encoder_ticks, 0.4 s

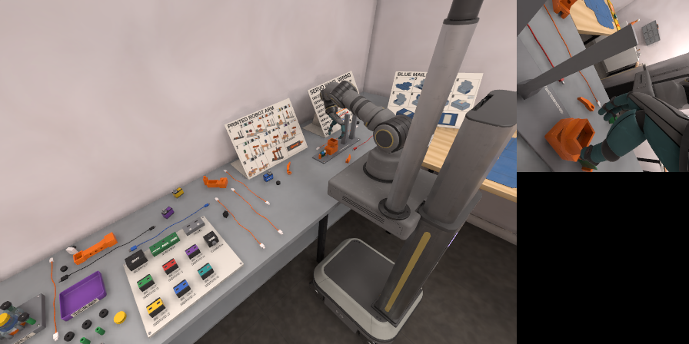R joints 8 71 -40 57 28 104 130, 426 -195 106, -1 34 -94, -100 0 1, 54, tips 13 6 105, 20 73 106, 6 73 105. Torso joints 586. Base. Camera -234 760 785, 65 -43 -62, -62 -78 -11
2140,2858,1593,2693,2370,3230,3529,54,13,6,105,20,73,106,6,73,105,586,0,0,2048

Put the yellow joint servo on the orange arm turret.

2120,2875,1590,2643,2282,3271,3418,42,13,12,105,20,70,106,6,69,105,586,0,0,2048
